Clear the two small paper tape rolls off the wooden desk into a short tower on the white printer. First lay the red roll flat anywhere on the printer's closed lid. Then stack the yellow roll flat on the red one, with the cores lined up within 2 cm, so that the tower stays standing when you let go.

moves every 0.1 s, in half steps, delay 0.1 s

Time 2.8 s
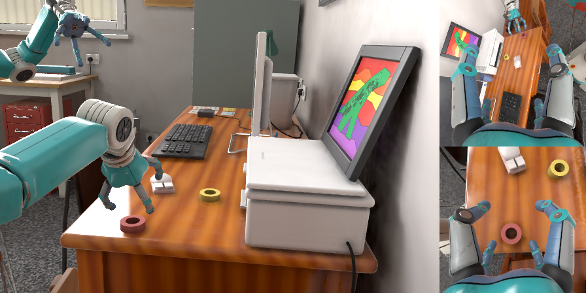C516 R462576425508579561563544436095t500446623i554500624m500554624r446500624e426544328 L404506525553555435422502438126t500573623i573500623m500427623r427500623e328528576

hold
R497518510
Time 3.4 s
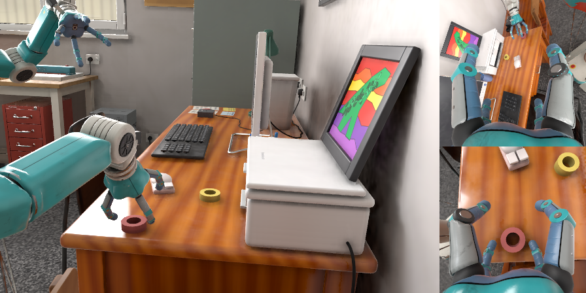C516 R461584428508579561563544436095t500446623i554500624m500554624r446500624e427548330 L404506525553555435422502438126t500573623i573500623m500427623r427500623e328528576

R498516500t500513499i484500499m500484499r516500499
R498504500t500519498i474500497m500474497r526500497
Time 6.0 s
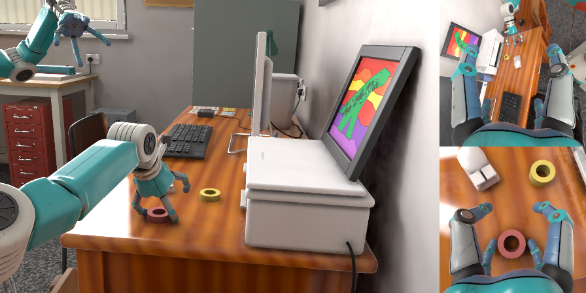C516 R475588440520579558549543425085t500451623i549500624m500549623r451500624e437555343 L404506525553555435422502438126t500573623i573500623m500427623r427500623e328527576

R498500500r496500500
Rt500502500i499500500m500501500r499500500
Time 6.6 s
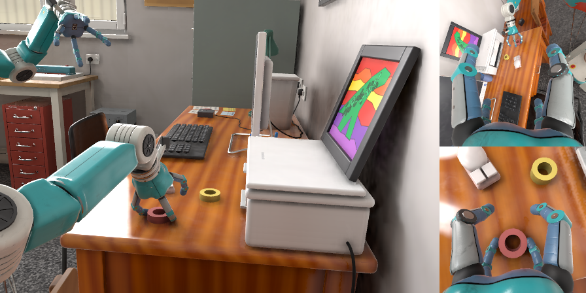C516 R474589440520579558549543425074t500455623i543500623m500542623r458500623e436555342 L404506525553555435422502438126t500573623i573500623m500427623r427500623e328528576

Rt500499500i504500500m500504500r496500500
hold
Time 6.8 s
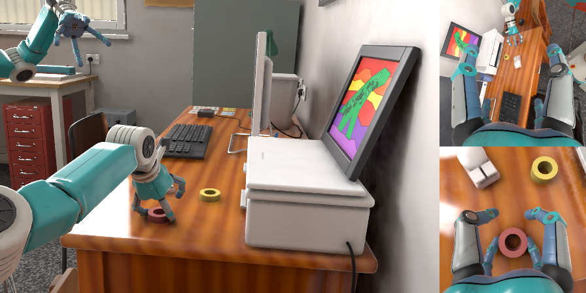C516 R474589440520579558549543425064t500463622i532500622m500540623r460500623e436556342 L404506525553555435422502438126t500573623i573500623m500427623r427500623e328528576

Rt500499501i506500502m500500501r500500501
Rt500503500m500498501
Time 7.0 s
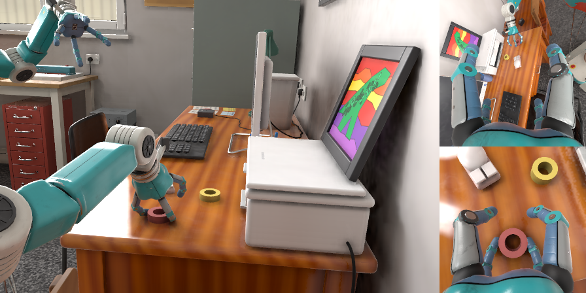C516 R474589440520579558549543425071t500458623i541500623m500542622r458500623e436556342 L404506525553555435422502438126t500573623i573500623m500427623r427500623e328528576

Ri497500500r503500501
Rm500497501
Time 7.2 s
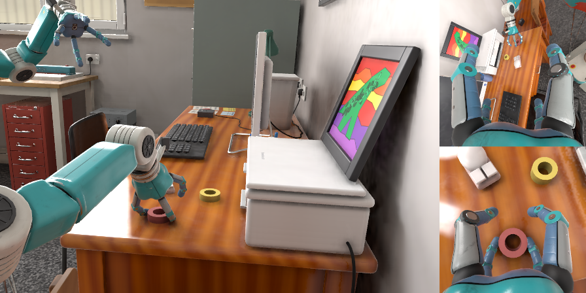C516 R474589440520579558549543425068t500461623i540500623m500541623r459500623e436556342 L404506525553555435422502438126t500573623i573500623m500427623r427500623e328528576

R500500498r503500500
R500490498m500496500r504500500
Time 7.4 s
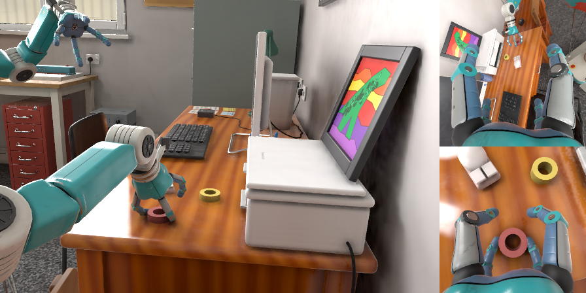C516 R474589440520579558549543425067t500461623i539500623m500541623r459500624e436556342 L404506525553555435422502438126t500573623i573500623m500427623r427500623e328528576

R500474498m500496500
R502450502m500495500r505500500
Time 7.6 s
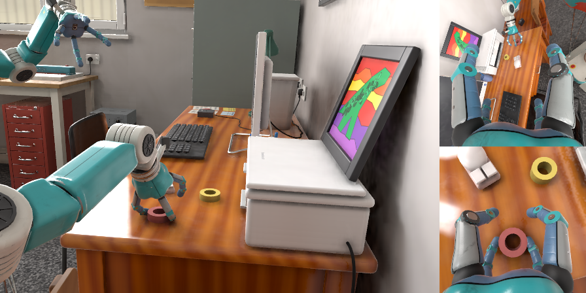C516 R474588439519579558549543424067t500461623i539500623m500541624r459500624e436555342 L404506525553555435422502438126t500573623i573500623m500427623r427500623e328528576

R506432503r505500499
R513424504m500494499r506500499e531472508
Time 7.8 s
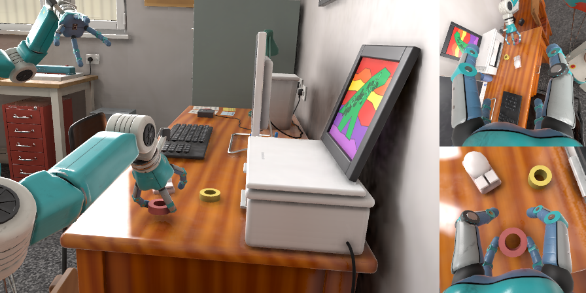C516 R474582440520579558549543425067t500461623i539500623m500541624r459500624e438553342 L404506525553555435422502438126t500573623i573500623m500427623r427500623e328528576

R517424504e532472510
R515440504m500493499r506500499
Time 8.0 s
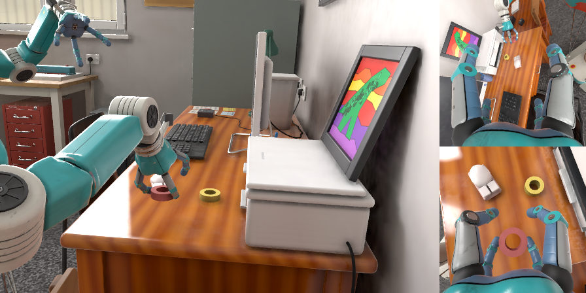C516 R476574440520579558549543425066t500461623i539500623m500541624r459500624e441550343 L404506525553555435422502438126t500573623i573500623m500427623r427500623e328528576

R512460502
R508478501m500493499r507500499
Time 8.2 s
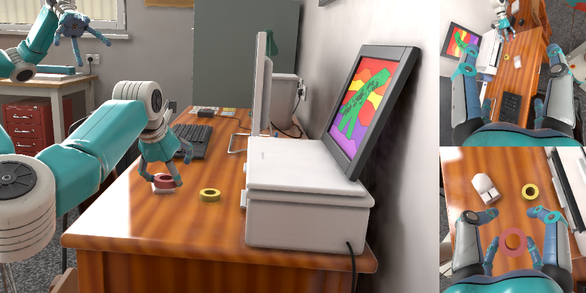C516 R478568441520579558549543424066t500461623i539500623m500541624r459500624e444547344 L404506525553555435422502438126t500573623i573500623m500427623r427500623e328528576

hold
Rm500492498
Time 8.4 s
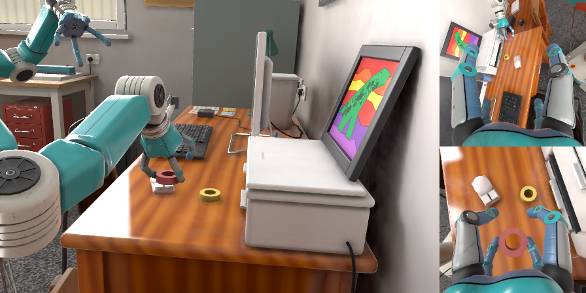C516 R479567441520579558549543424066t500461623i539500623m500541624r460500624e446546345 L404506525553555435422502438126t500573623i573500623m500427623r427500623e328528576

R498496500r508500498
R500494500
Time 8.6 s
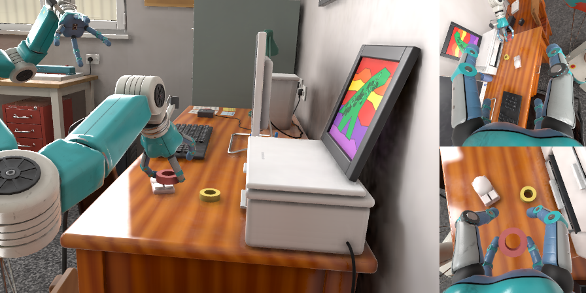C516 R479567441520579558549543424066t500461623i539500623m500540623r459500624e446546345 L404506525553555435422502438126t500573623i573500623m500427623r427500623e328528576

R512482502500504500500
R527466507500510500500m500491499
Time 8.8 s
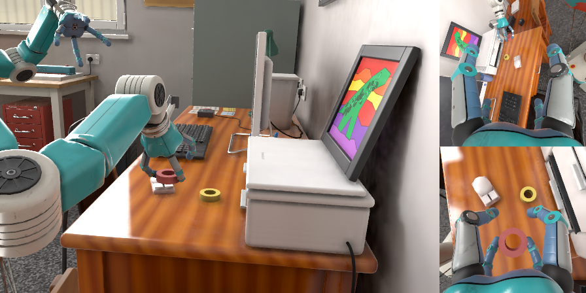C516 R479566441520579558549543424066t500461623i539500623m500540623r460500623e446546345 L404506525553555435422502438126t500573623i573500623m500427623r427500623e328528576

R542452511500518500500r508500499
R556442515500526500500r509500499
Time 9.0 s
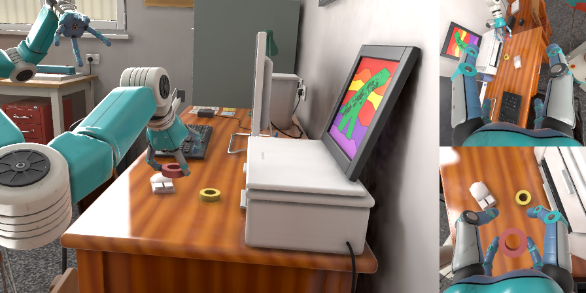C516 R483562442523579557545544422066t500461623i539500623m500540623r460500623e448544346 L404506525553555435422502438126t500573623i573500623m500427623r427500623e328528576

R569438518500532500500m500490499
R579438518500536500500
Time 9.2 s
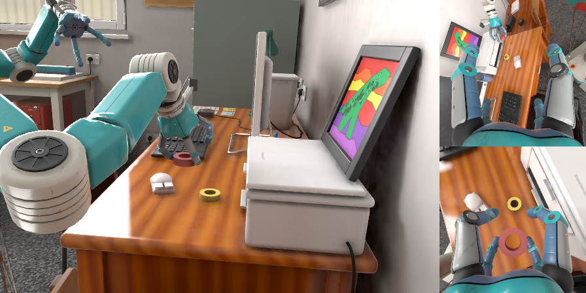C516 R490556444529579554536543418066t500461623i539500623m500540623r460500623e452541350 L404506525553555435422502438126t500573623i573500623m500427623r427500623e328528576

R583444520500536500500e544478559
R585454522500538498500m500490498r510500498
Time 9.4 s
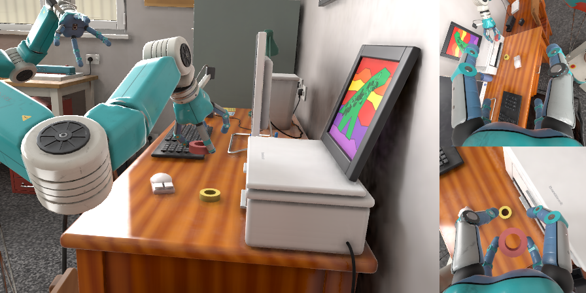C516 R500550446536579550524543413066t500461623i539500623m500540623r460500623e458538356 L404506525553555435422502438126t500573623i573500623m500427623r427500623e328528576

R585466522500538498500
R587472521500536500500m500489498
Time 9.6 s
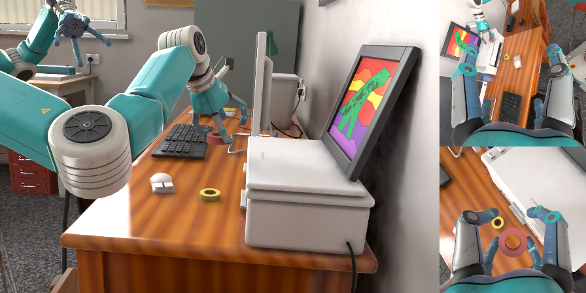C516 R509546449543579544512543411065t500461623i539500623m500540623r460500623e462536363 L404506525553555435422502438126t500573623i573500623m500427623r427500623e328528576

R594484523502536500500r511500498
R596496524502536500500
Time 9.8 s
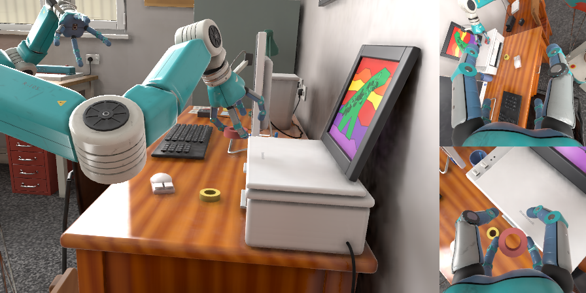C516 R520543451548579538499543410065t500461623i539500623m500540623r460500623e466533370 L404506525553555435422502438126t500573623i573500623m500427623r427500623e328528576

R594506525500534500500
R588516523500530498500
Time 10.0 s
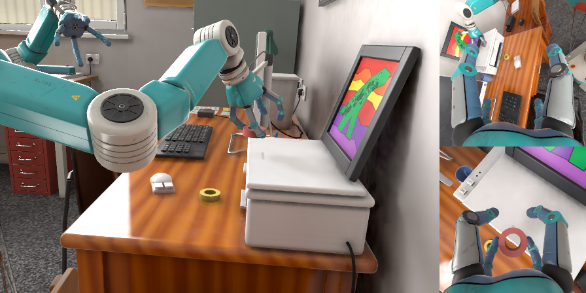C516 R530544453552579531487543411065t500461623i539500623m500540623r460500623e468532378 L404506525553555435422502438126t500573623i573500623m500427623r427500623e328528576

R571528519500520498500m500488498
R550536514500510498500r512500499
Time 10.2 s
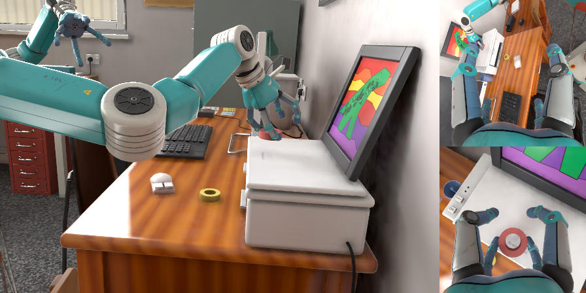C516 R540546456556579525478543413065t500461623i539500623m500540623r460500623e470531386 L404506525553555435422502438126t500573623i573500623m500427623r427500623e328528576

R529538508
R514534502
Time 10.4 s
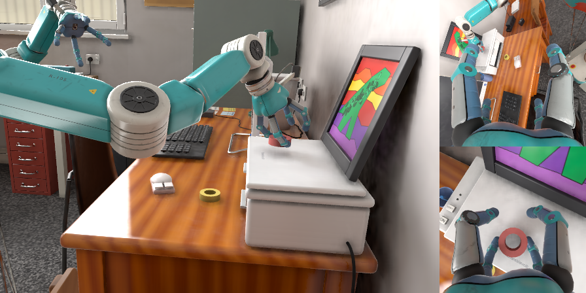C516 R545551457556579523476543413065t500461623i539500623m500540623r460500623e471531391 L404506525553555435422502438126t500573623i573500623m500427623r427500623e328527576

R506522499e495518505
R500512498m500487498r513500498
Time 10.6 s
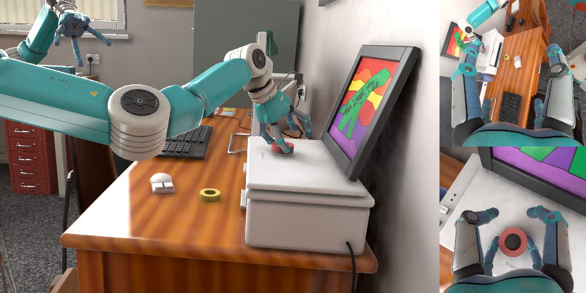C516 R546554457557579523476543413065t500461623i539500623m500540623r460500624e470532392 L404506525553555435422502438126t500573623i573500623m500427623r427500623e328527576

hold
Rr513500497
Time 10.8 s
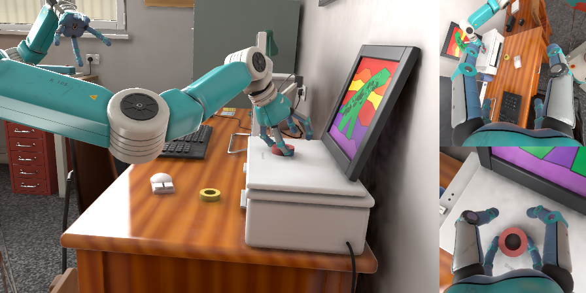C516 R546555457557579524476543413065t500461623i539500623m500540623r460500624e470534393 L404506525553555435422502438126t500573623i573500623m500427623r427500623e328527576

Rm500487498
hold
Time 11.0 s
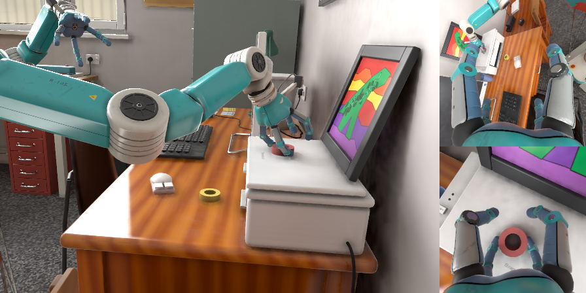C516 R546555457557579524476543413065t500461623i539500623m500540623r461500624e470534393 L404506525553555435422502438126t500573623i573500623m500427623r427500623e328527576

R500500500t500496500i505500500m500491499r508500498
R500498500t500492500i508500500m500495499r504500498
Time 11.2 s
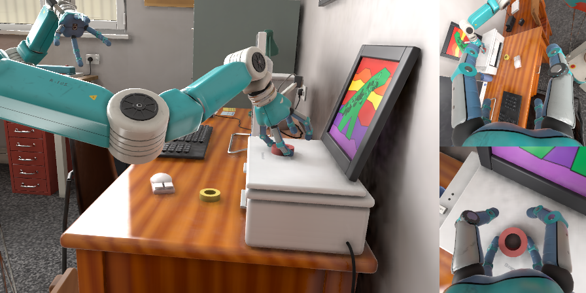C516 R546555457557579523476543413065t500461623i539500623m500540623r460500623e470534393 L404506525553555435422502438126t500573623i573500623m500427623r427500623e328527576

R500496500t500496500i504500500m500493499r506500498
R502496500t500492500i508500500m500501500r499500499
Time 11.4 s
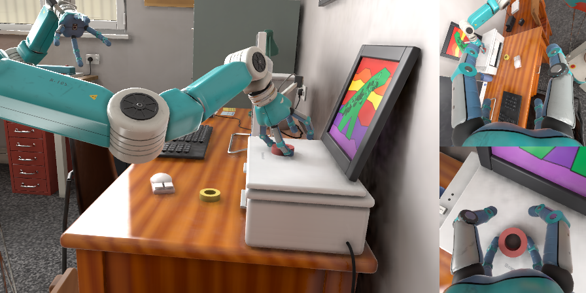C516 R546555458557579523476543413070t500456623i543500623m500540623r459500623e470534393 L404506525553555435422502438126t500573623i573500623m500427623r427500623e328528576

R502494500502500500500t500497500i503500500m500499500r501500500
R500492500t500491500i510500500m500509501r493500501
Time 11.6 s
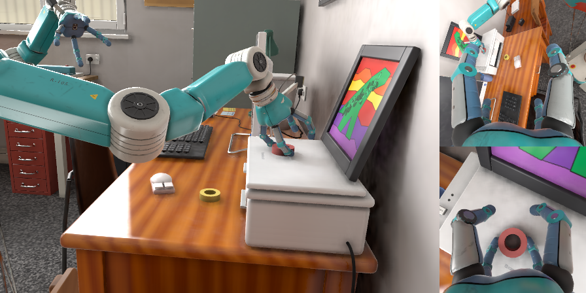C516 R546555458557579523476543413074t500453623i546500623m500540623r458500623e470533393 L404506525553555435422502438126t500573623i573500623m500427623r427500623e328528576

R500492500m500511500r491500501
R502486500m500513500r490500500
